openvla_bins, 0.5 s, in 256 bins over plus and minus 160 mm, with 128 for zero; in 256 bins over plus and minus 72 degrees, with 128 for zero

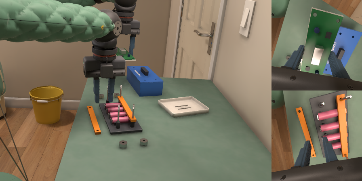R -93 22 848, -6 92 38, 96 -5 28, 28. L -51 -145 1102, -7 93 37, 95 -5 30, 57. Camera 416, 7 -92 -38

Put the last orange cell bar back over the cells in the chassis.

107 158 134 128 128 128 65 128 128 128 128 128 128 127
